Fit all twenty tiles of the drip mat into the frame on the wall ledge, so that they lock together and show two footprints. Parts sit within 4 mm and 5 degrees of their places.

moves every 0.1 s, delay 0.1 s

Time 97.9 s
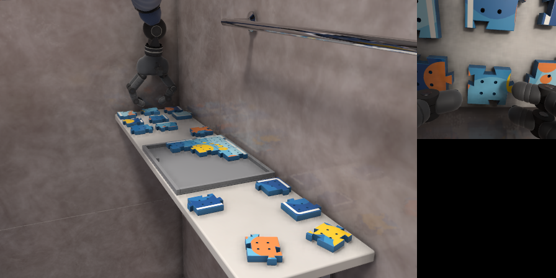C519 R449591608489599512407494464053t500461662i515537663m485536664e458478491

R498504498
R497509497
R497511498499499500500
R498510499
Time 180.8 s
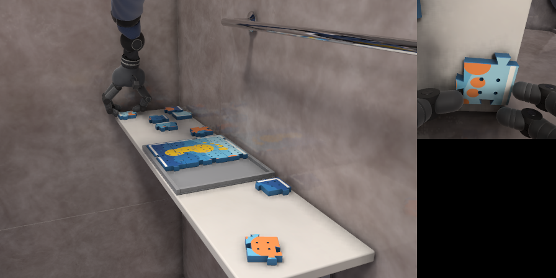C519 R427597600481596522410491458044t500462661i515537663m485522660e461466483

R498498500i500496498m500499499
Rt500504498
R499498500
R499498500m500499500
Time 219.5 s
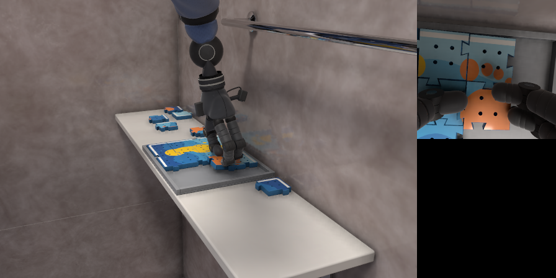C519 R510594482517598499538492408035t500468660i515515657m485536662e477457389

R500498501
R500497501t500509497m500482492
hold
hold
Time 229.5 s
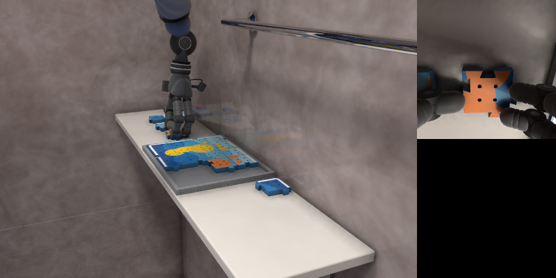C519 R474597542489599490538495407042t500465659i515534661m485526659e476467451

R498498500i500493498
Rt500506498m500498500
R499497500i500492497m500498499
hold
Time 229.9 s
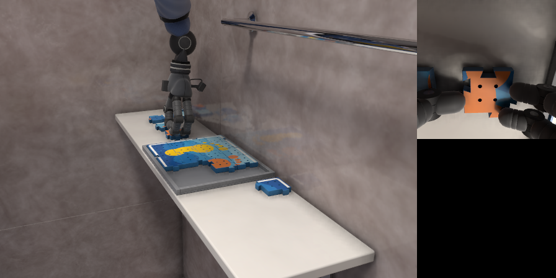C519 R474597542489599490538495407041t500466659i515534661m485524659e476467450

R499496500t500507497i500491497
R499496500
R499495501t500508497m500498500
R499493500i500489496
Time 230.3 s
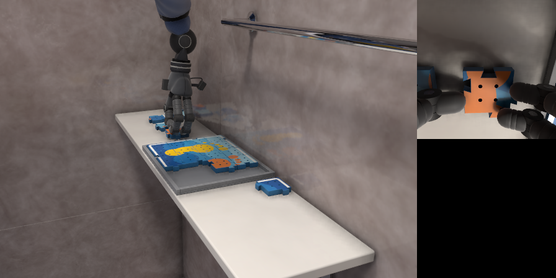C519 R474596542489599490538495407040t500466659i515534661m485523658e476467450

R499490500t500510496i500487495m500496499
R499489500
R499489500
R499493500
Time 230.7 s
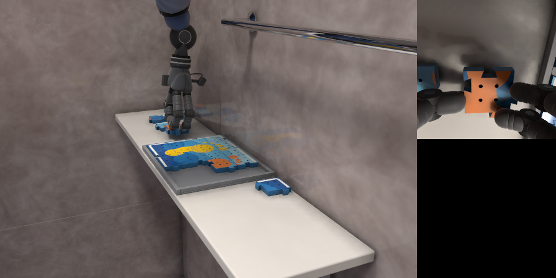C519 R475592541489599490538495407038t500466659i515535661m485520657e475465449

hold
hold
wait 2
R499494500499502500500t500510497i500485495m500499500
R500490498499505500500
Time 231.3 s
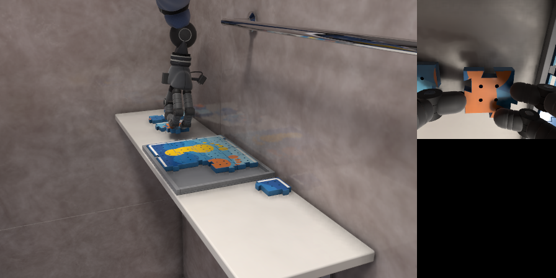C519 R475591541489599490537495407038t500466659i515535661m485519657e475464449

R501491491500514500500
R502495482500524500500e508504473
R504498475500531500500e507498467
R504497472499535499500e508500460
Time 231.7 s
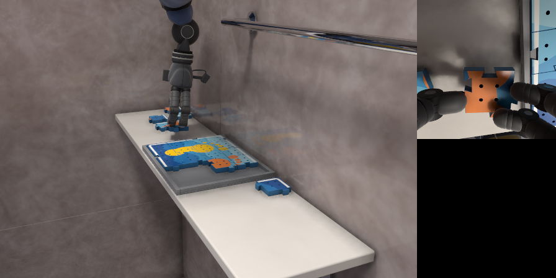C519 R476589536486599492513494401037t500467659i515535661m485518657e477464443

R504497471499537500500e510510456
R505498472499537500500e510515453
R506499472499538500500e508515454
R504499471499537500500e506515454
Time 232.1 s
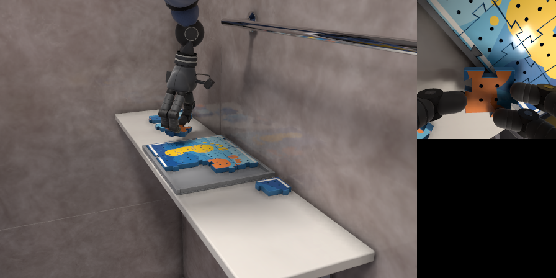C519 R478588524485599500459493409037t500467659i515535661m485518657e480466424

R503498472499537500500e504514455
R504499471499537500500
R505499471499537501500
R506499471499537501500
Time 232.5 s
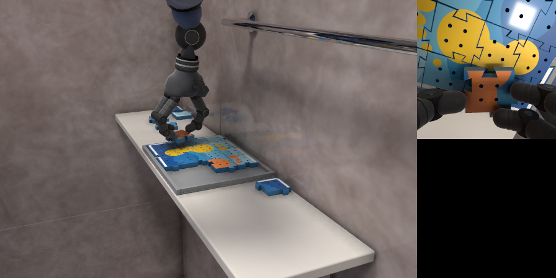C519 R480588512487599507418493444037t500467659i515535661m485518657e482471405

R509498472500538500500e497512458
R510498474500537500500e496510461
R511498474499537500500e496511465
R511499475499537500500e495510467
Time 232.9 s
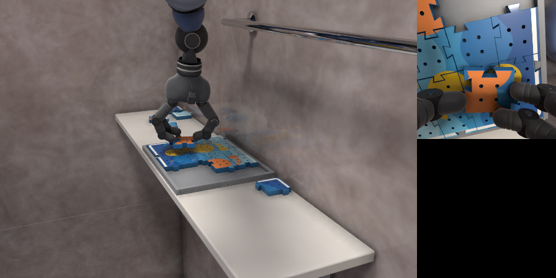C519 R484588500492599513400492496037t500467659i515535661m485518657e481476387

R512499476499537500500e494508469
R512499476500537500500i500484493e494509473
R512498476500538500500e494509474
R512498475500537500500e493506474
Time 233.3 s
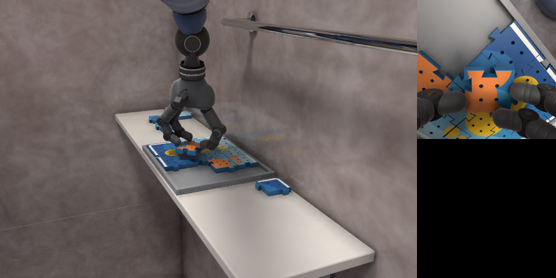C519 R490588489499599515413492549037t500467659i515535661m485518657e478479374

R511500475500536500500e493504478
R510499476500535500500e493492484
R509500479499530500500e494488486
R507502484499523500500
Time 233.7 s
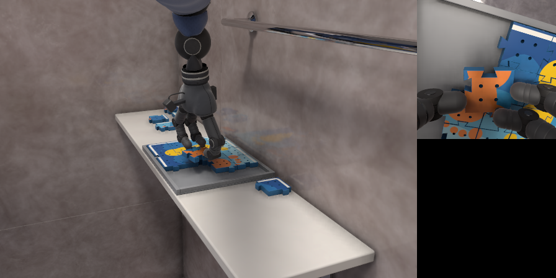C519 R496588479506599514450491586037t500467660i515535661m485518657e475479364

R504506491500514500500
R501507497
R499505500
hold
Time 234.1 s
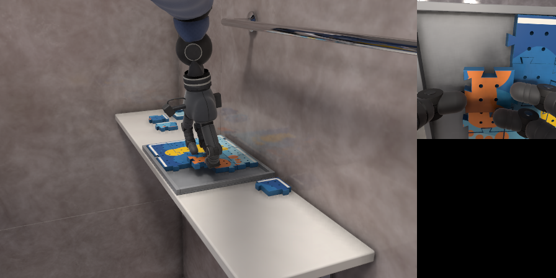C519 R498591475508599513465491593037t500467660i515535661m485518657e474479362

hold
hold
R497499500500501500500
R497500501499502500500
R497501501
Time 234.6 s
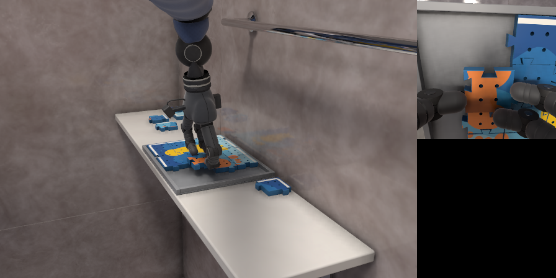C519 R497592475508599512466491594037t500467660i515535661m485518657e475480362

R498501502
R499502501
R499502501
R499503500
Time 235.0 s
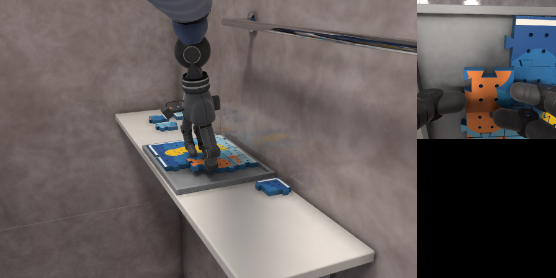C519 R497593476509599511467492594037t500467660i515535661m485518657e475480363

R498503500
hold
hold
R499498501
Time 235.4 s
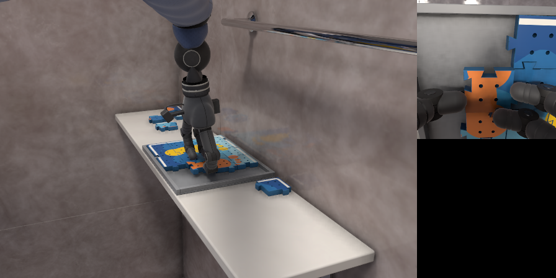C519 R497595475509599511467492594037t500467660i515535661m485518657e475481363

hold
Rt500507498i500488495
R499497500t500502499i500496498
R499496500t500499501i500501501m500501500
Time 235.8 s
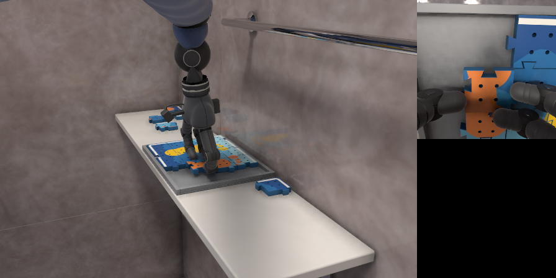C519 R497594476509599511467492594037t500467660i515535661m485518657e475481363

R499495501t500498503i500503504m500502500
R499495501t500497505i500504507m500504500
R499493501t500497504i500503504m500511501
R499491501t500499499i500499499m500515506
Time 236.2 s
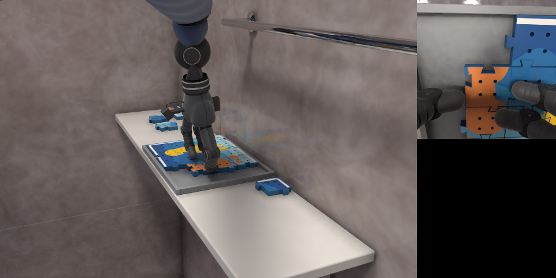C519 R497593476509599512467492594043t500464664i515538666m485521657e475480363

R498488501t500499498m500514506
R497485504t500499498e499491500
R495484519t500499499
R492486537500500499500
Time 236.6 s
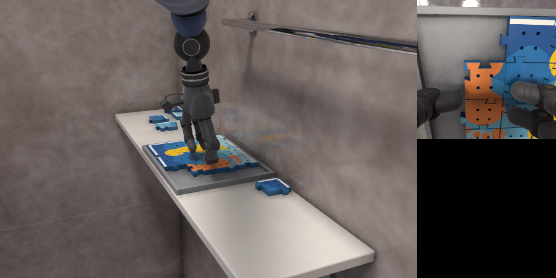C519 R496588477509599512467492594050t500463662i515536664m485535663e475478363

R490492551
R489498557t500499500e513497554
R488502560500499500500e512499558
R487504560500499499500e510503559
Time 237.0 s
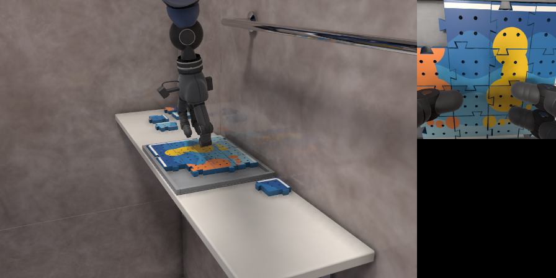C519 R493586499509599511467492594051t500462662i515536664m485536663e480475382

R487502559500499499500e506496560
R488501558e501485560
R491499557501499499500e499489556
R491500557e498499555
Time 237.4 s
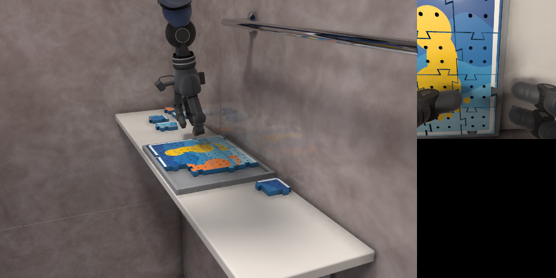C519 R488587524509599511466493594052t500462662i515536664m485536663e482471408

R491500558501499499500e496503556
R490500558
R489499558500499499500
R489499558
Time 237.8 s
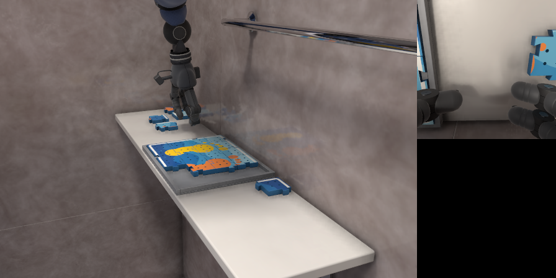C519 R485588549510599511464493593052t500462662i515536664m485536663e480471433

R490500559e487507555
R491501560501499498500e484506555
R492500559e481507556
R492500556e479507553
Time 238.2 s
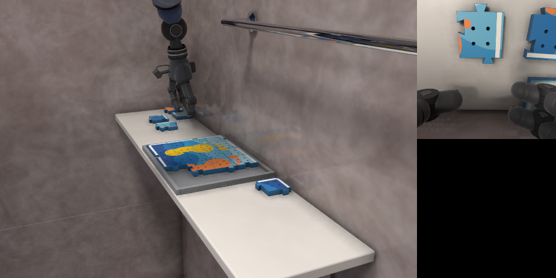C519 R481589574510599511463494593052t500462662i515536664m485536663e475473458

R493500549
R493501539
R495504524
R496505511
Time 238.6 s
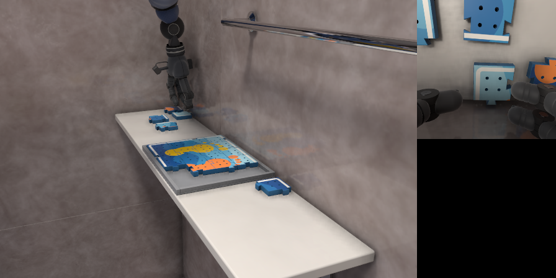C519 R478589594511599511463494593052t500462662i515536664m485536663e466475478

R498503503
hold
R500499499500499499500
hold
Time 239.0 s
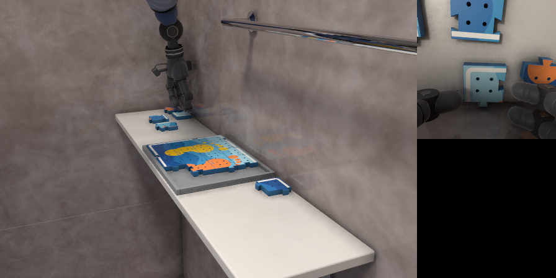C519 R478591595511599511463494593052t500462662i515536664m485536663e465477481

hold
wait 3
R499499499
hold
R499499500
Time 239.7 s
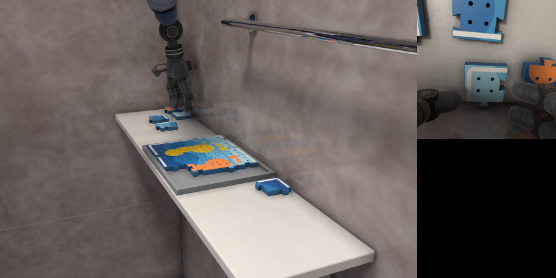C519 R478591595512599511462494592052t500462662i515536664m485536663e465477481

hold
hold
R498504500
R497508500
R496511499
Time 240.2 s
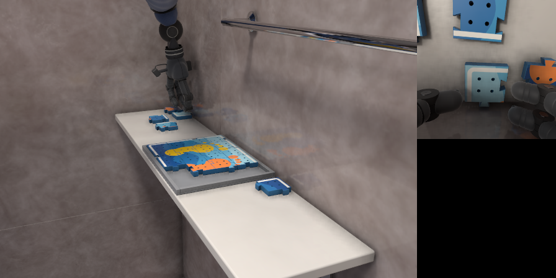C519 R478592595512599511462494592052t500462662i515536664m485536663e465477481

R496511499
R497509499
R498506500
hold
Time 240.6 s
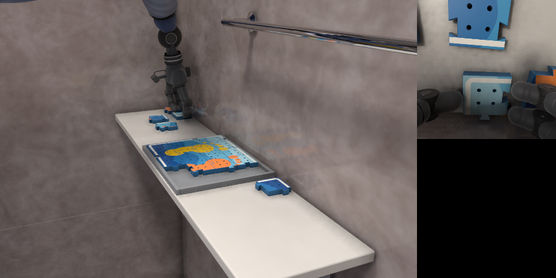C519 R477597594512599511462494592052t500462662i515536664m485536663e465481481

R499500500
hold
hold
Rt500504497m500496497
Rt500513497m500488497
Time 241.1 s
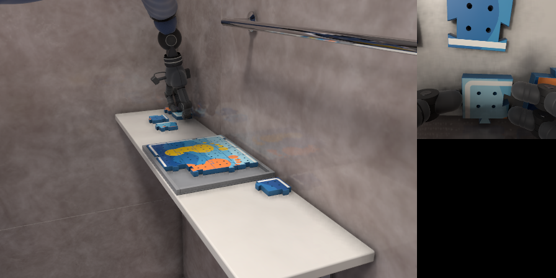C519 R477598594512599511462494592052t500462662i515537664m485536663e465481481

Rt500504499
Rt500498501m500502500
Rt500500499i500496499m500499498
Rt500502499m500499498
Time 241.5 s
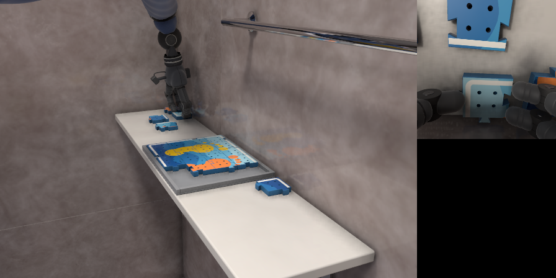C519 R477597594512599511462494592048t500464661i515537664m485533662e465481481

Ri500497499
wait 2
R499498500
R499498501
R499498501
R499498500i500498499
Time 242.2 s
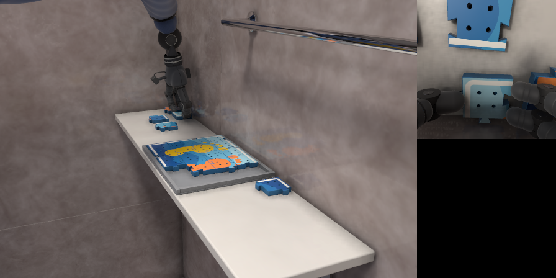C519 R477597594512599511462494592047t500465660i515536663m485533661e465481481

R499496500t500502498i500497498m500498498
R499495500m500499499
R499493500t500502498i500497498m500499499
R499491499t500504498i500495497m500497499
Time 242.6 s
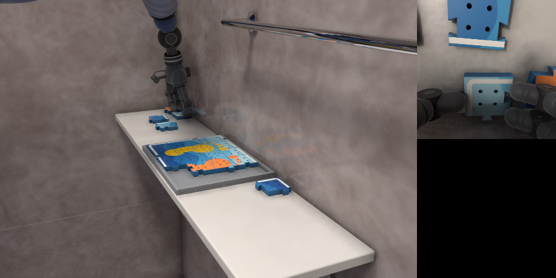C519 R477596594512599511462494592044t500466659i515534662m485531659e465480481

R498489500t500505498e498493501
R498489500i500494497m500496499
Rt500506499
R499496500t500506498i500492497m500498500
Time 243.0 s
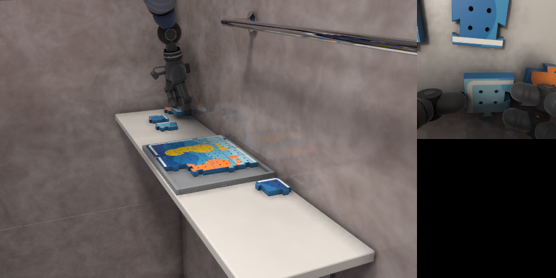C519 R477593594512599511462494592043t500466658i515535661m485529659e465477480

Rm500498500
Rt500507498i500490497m500498500
R499498500
R499494499500499500500t500508497i500489497m500498500
R499490494500497500500
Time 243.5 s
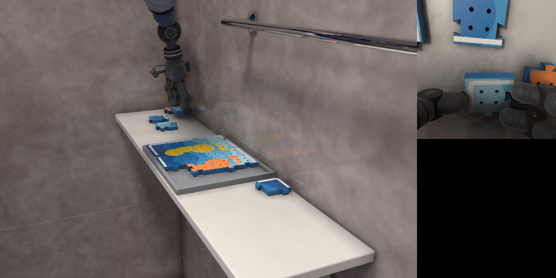C519 R477592594512599511462494592040t500467659i515536661m485526658e465477480

R499490478501492499500t500509496i500488496m500497499
R498493461502486498500
R499496449503481497500t500510496i500486495e524488442
R499499444503478497500
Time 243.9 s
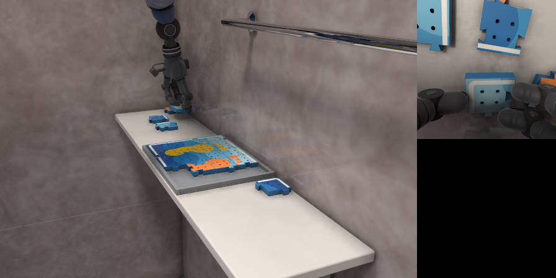C519 R477589586512598514452494587039t500468659i515536662m485523658e470473469

R499501443503477497500
R499502444503477497500
R500500446503478498500e514497433
R501499449503479499500e510497434
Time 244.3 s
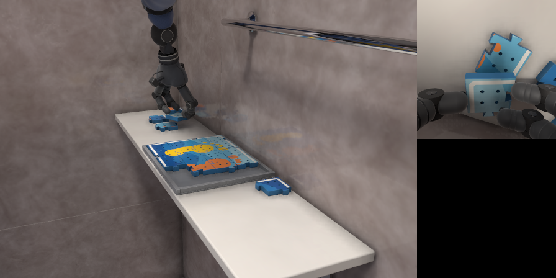C519 R477589562512597523425493566038t500468659i515536662m485523657e479469441

R501499455503482499500e507500441
R500501465503486500500e504504454
R500504481501492500500e503506474
R499507493500497500500e502508491
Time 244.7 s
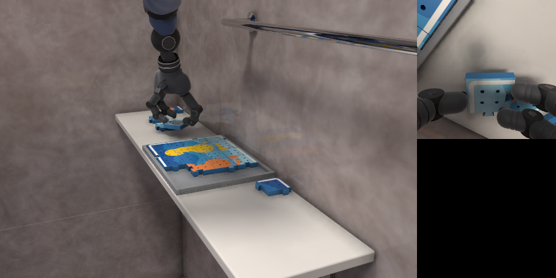C519 R477589543507595530410492544038t500468659i515536662m485523657e482468417

R498505500
hold
hold
R499501499500500501500
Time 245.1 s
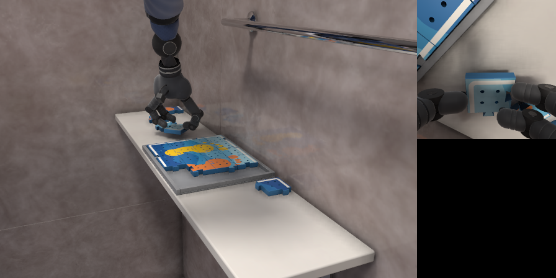C519 R477592541506595530409492541038t500468659i515536662m485523657e482470414

R499505499501499501500
R498507499
R498507499
R499505500
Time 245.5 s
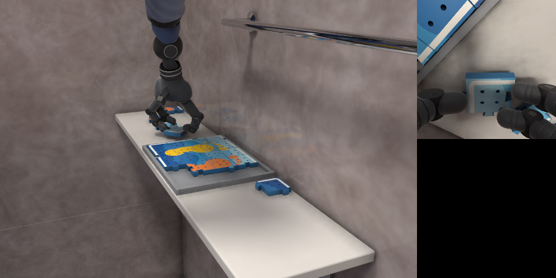C519 R477594541505595531409491541038t500468659i515536662m485523657e482472413

R499504500
R499502500
hold
hold
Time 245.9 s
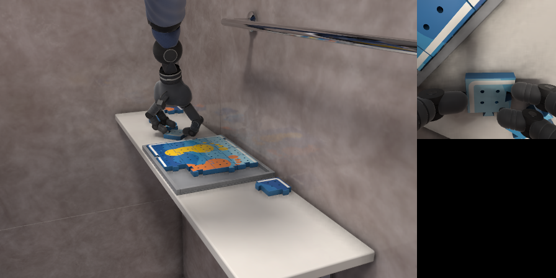C519 R477596540505595531409491540038t500468659i515536662m485523657e483473413

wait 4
R498499501
hold
hold
hold
R499498500t500505498i500492498
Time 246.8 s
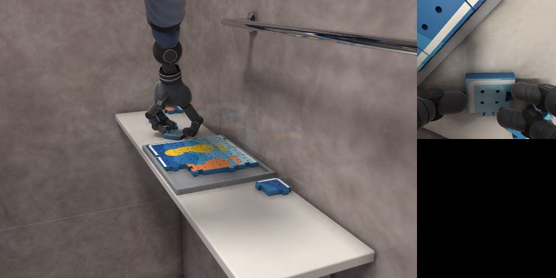C519 R476596541505595531409491540038t500468659i515536662m485523657e483473414

R500497501t500499500i500499500
R500495501t500498500i500502502m500502500
R499494501t500497500i500503505m500503500
R498493501t500495501i500506509m500509501
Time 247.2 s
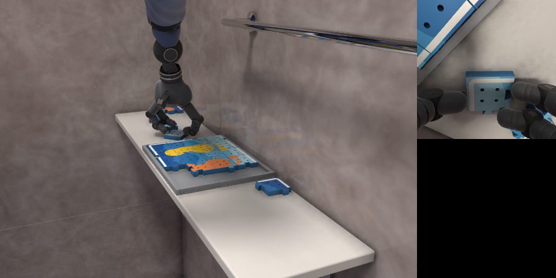C519 R477595541505595531409491540040t500467659i515537663m485523657e483473413

R498491500t500495503i500503505m500511505
R499487500t500496503i500499499m500510505
R499484501500502500500i500495494m500507504e498490499
R499483501500510500500m500503502
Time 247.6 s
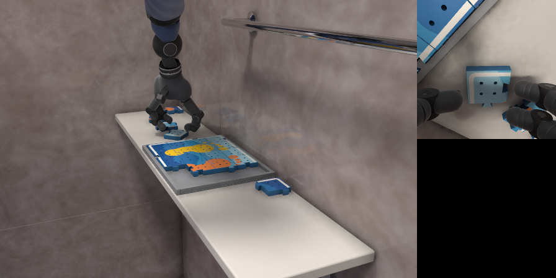C519 R477591541505595532409491541052t500462662i515540668m485534662e482471413

R497484501500521500500m500502501
R497490502501530500500
R497497502501535499500e499500521
R496502502500538499500
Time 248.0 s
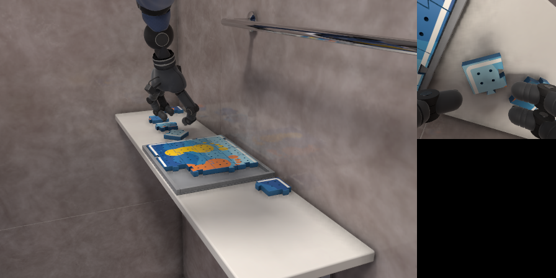C519 R477586541515594529428490569052t500461662i515536664m485537663e482468415

R495502503500539499500e497499536
R496502503500539499500e495498541
R497502502500539498500e493495544
R498502502500538498500e487483549
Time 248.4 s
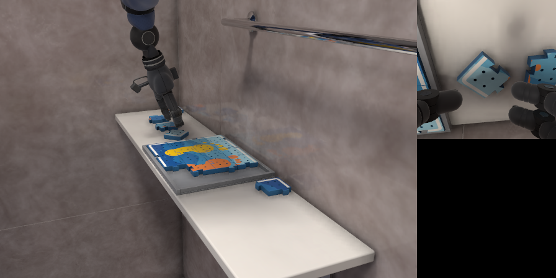C519 R476588541529594517477489597052t500461662i515537664m485537663e480467429

R498501502499536498500e481473553
R498500502499531499500e480475548
R497501502499525499500e483481537
R498504501500516499500e488488525
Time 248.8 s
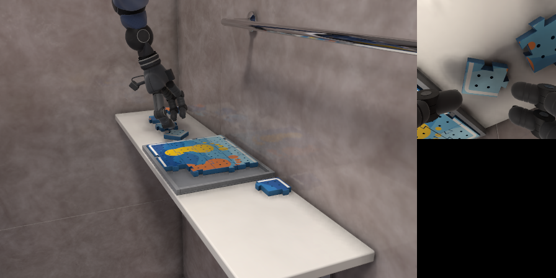C519 R476589541535594501525490596052t500461662i515537664m485537663e474458448

R499505500500508500500e492493516
R499503500
hold
hold
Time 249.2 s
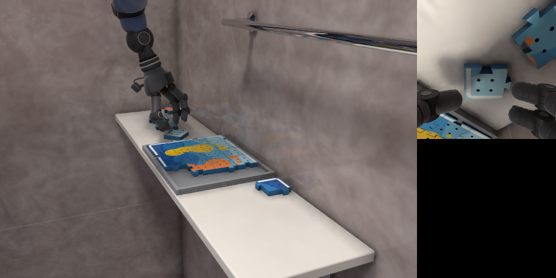C519 R475591541535594497536490593052t500461662i515537664m485537663e470453456

hold
R499503501499500499500
R499508500499499499500
R498511500
R498510500
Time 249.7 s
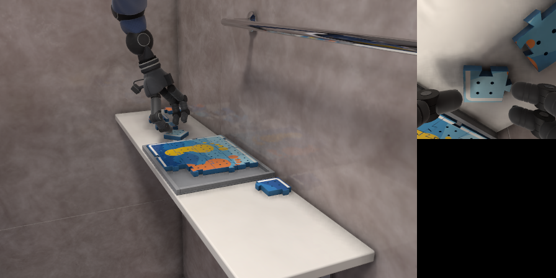C519 R475592541536593496535490593052t500461662i515537664m485537663e470455457

R498508500
R499505500
hold
R499500500
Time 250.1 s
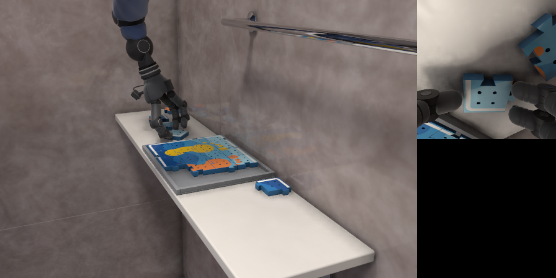C519 R475596541536593497535490593052t500461662i515537664m485537663e470457458

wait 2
Rt500503497m500496497
Rt500512497m500488497
Rm500488497
Rt500505500m500491499
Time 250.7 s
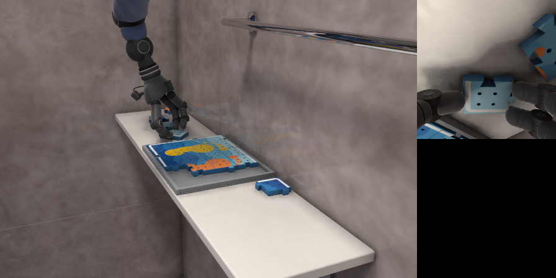C519 R475597541536593497535490593044t500467660i515537664m485530661e471458458

Rt500493502m500500499
Rt500496501i500494499m500500499
Ri500495499
Rt500505496i500492495m500495499
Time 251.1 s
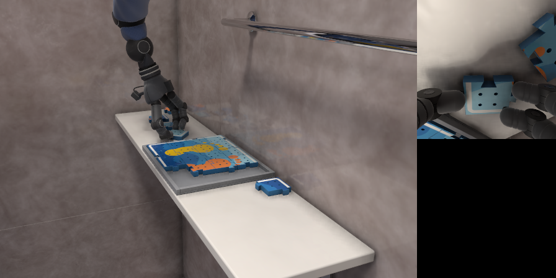C519 R475597541536593497535490593044t500465661i515536663m485526660e471458458

Ri500494496
hold
R499498500m500498500
Rt500505498i500494498m500498500
